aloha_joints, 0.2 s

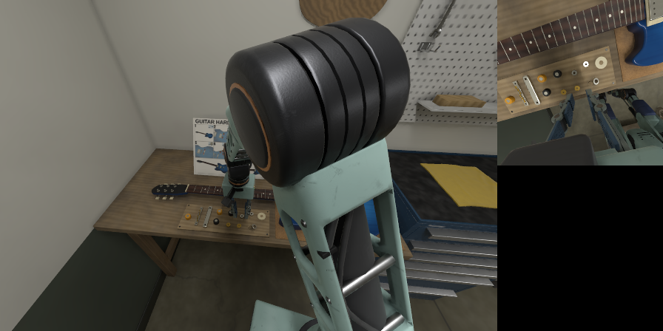R joints -61 25 -24 116 14 42 20, 352 281 115, 0 0 -100, 14 -99 0, 30. Torso joints 424. Base. Head 15 42. Camera 1 157 688, 72 19 -67, 26 -97 0
[-1.065, 0.436, -0.412, 2.020, 0.252, 0.739, 0.358, 0.22, 0.424, 0.000, 0.000, 0.000, 0.262, 0.733]

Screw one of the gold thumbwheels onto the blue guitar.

[-1.074, 0.481, -0.412, 2.044, 0.310, 0.668, 0.301, 0.22, 0.425, 0.000, 0.000, 0.000, 0.261, 0.733]
